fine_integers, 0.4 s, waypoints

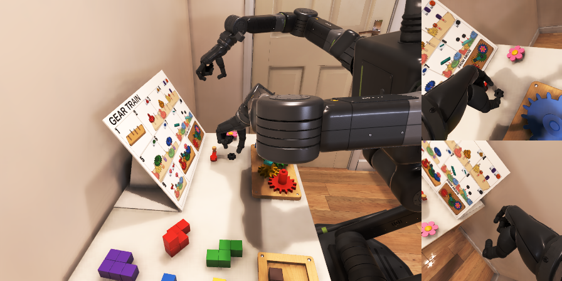R 558 -340 943, 0 0 -100, 94 33 0, 29, tips 16 17 107, 16 77 108, 6 44 74, -10 40 66, -21 39 60. L 471 -73 793, -1 0 -100, -83 55 1, 21, tips 16 -21 124, 15 -72 126, 7 -43 74, -10 -40 66, -22 -39 59. Base. Camera 460 637 1235, 10 -86 -50, -99 -9 -4
55760,-33980,94290,-18192,-25589,-75,2870,1626,1683,10659,1594,7741,10763,609,4365,7392,-973,4000,6562,-2134,3872,5962,47147,-7334,79266,14807,-27663,-69,2142,1563,-2149,12413,1486,-7247,12550,658,-4335,7424,-971,-4030,6592,-2152,-3889,5915,0,0,0

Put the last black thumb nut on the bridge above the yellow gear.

55763,-34003,94266,-18192,-25585,-79,2872,1633,1668,10642,1572,7757,10757,610,4366,7403,-979,4042,6494,-2121,3912,5913,47171,-7280,77161,14782,-27692,-69,2227,1504,-2247,12411,1484,-7080,12550,655,-4346,7446,-973,-4032,6600,-2105,-3922,5925,5,-13,1
